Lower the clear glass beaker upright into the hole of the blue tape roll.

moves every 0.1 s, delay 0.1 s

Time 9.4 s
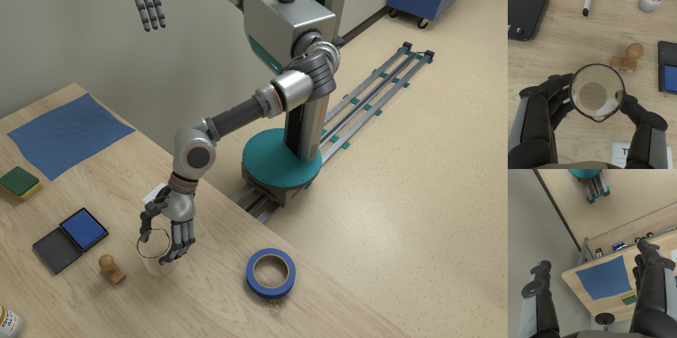C550 R427626506500600500549500413126t500425645i523574647m500574647r477574647e449608576 L455678345463577447418500557063t500545645i523467646m500465647r477470646e541629433

L499487501
L501482500
L504477498
L506477497
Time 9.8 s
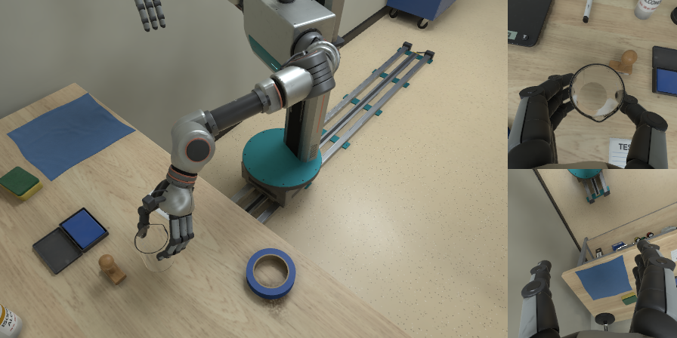C550 R427626506500600500549500413126t500425645i523574647m500574647r477574647e449608576 L455671345463577447418500557063t500545645i523467646m500465647r477470646e540627434

L507481498
L507487499
L505492500
L503496500
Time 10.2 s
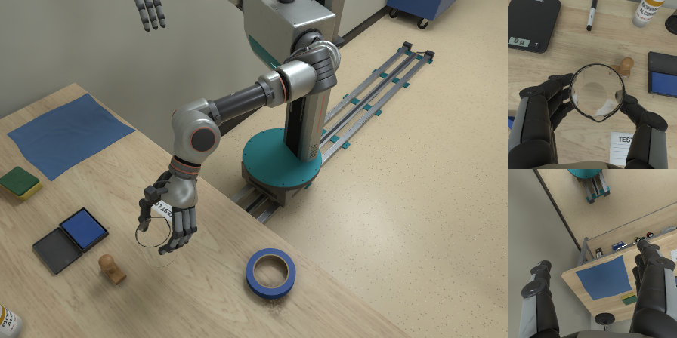C550 R427626506500600500549500413126t500425645i523574647m500574647r477574647e449608576 L458665345463577447418500557063t500545645i523467646m500465647r477470646e542626434

hold
hold
hold
L506498500500499500500
L512496500500498500500
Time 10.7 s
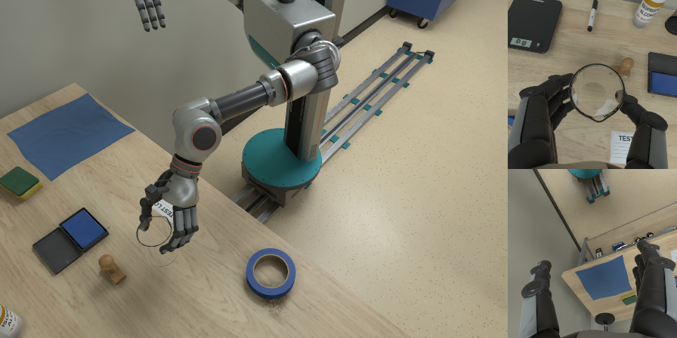C550 R427626506500600500549500413126t500425645i523574647m500574647r477574647e449608576 L459664344463577447418500557063t500545645i523467646m500465647r477470646e543625434

L519495500500497500500
L525496499500496500500
L532496498500495500500
L536496497501494500500r500509499
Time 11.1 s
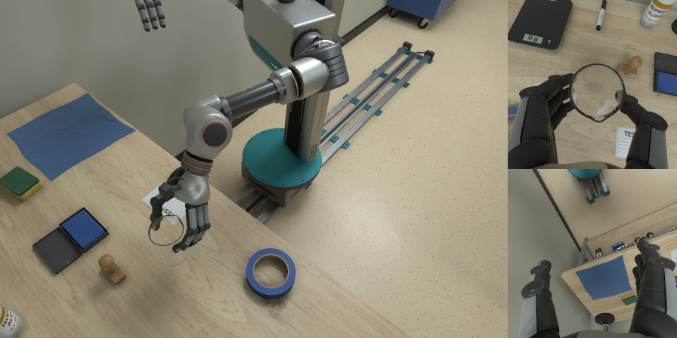C550 R427626507500600500549500413126t500425645i523574647m500574647r477574647e449608576 L468663344466576445415500553063t500545645i523467646m500465647r477470646e553623434

L541496495501493500500
L546497494500492500500
L548499494500492500500
L548500495500492500500
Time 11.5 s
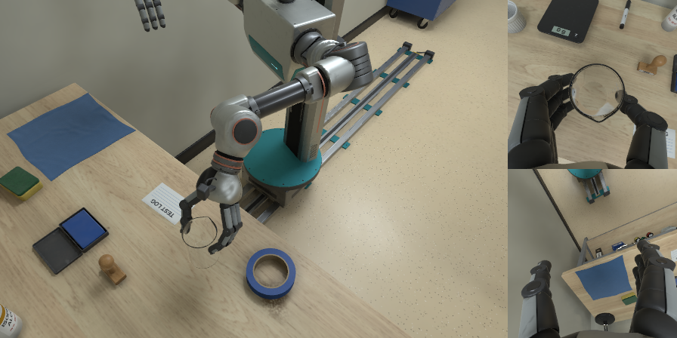C550 R427626506500600500549500413126t500425645i523574647m500574647r477574647e449608576 L487661342472576442410500543063t500545645i523467646m500465647r477470646e569623434

L548501496501492500500
L545503496501493500500
L539505496500494499500
L532507496500494499500
